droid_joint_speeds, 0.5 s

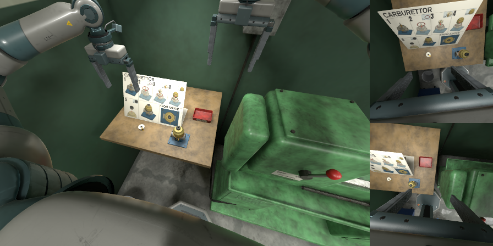R joints 105 11 -76 82 -77 108 -104, 596 13 1327, 0 0 -100, 0 -100 0, 128. L joints 95 71 -79 114 -82 104 -131, 499 433 1204, 0 0 -100, 8 -100 0, 128. Torso joints 843. Base. Head 18 52. Camera 127 25 1561, 58 19 -79, 31 -95 0

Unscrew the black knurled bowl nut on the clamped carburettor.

[0.00, -0.02, -0.16, 0.08, 0.04, -0.18, 0.93, 0.36, 0.00, 0.00, 0.00, 0.00, 0.00, 0.00, 0.00, 0.00, 0.001, 0.000, 0.000, 0.000, 0.00, 0.00]
